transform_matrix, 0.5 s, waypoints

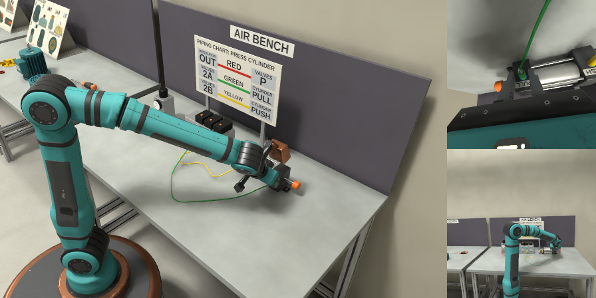R 654 -281 54, 60 13 -79, -22 98 0, 29. Camera -25 -980 893, 46 66 -59, 83 -56 1
matrix: -0.773 -0.217 0.596 0.654 -0.174 0.976 0.129 -0.281 -0.610 -0.004 -0.793 0.054; gripper: 0.029

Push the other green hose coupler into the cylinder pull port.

matrix: -0.768 -0.221 0.601 0.600 -0.174 0.975 0.135 -0.292 -0.616 -0.001 -0.788 0.121; gripper: 0.050
